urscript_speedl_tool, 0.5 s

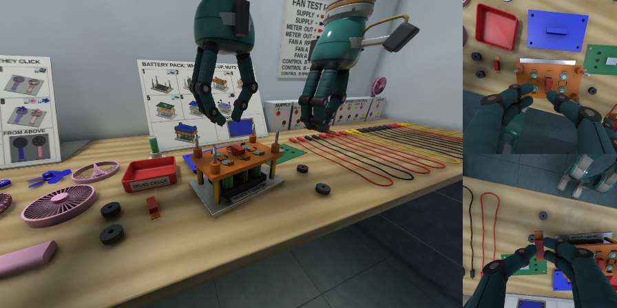R 167 67 288, 0 100 0, -83 0 -55, 8, tips 0 -13 145, 12 12 147, -12 12 147. L -8 48 265, -1 100 -1, 83 1 55, 20, tips 0 19 145, 12 -18 147, -12 -18 147. Head -6 25. Camera 200, 0 42 91, 100 0 0

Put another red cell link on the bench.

speedl(in_tool([0.069, -0.104, 0.163, 0.00, 0.00, 0.00]), a=5) # right
rq_move(255) # right
set_thumb([0.000, 0.000, 0.000]) # right
set_index([0.000, 0.000, 0.000]) # right
set_middle([0.000, 0.000, 0.000]) # right
speedl(in_tool([-0.007, 0.030, 0.000, -0.01, 0.00, -0.02]), a=5) # left
rq_move(215) # left
set_thumb([0.000, 0.000, 0.000]) # left
set_index([0.000, 0.000, 0.000]) # left
set_middle([0.000, 0.000, 0.000]) # left
set_head([0.00, 0.00])
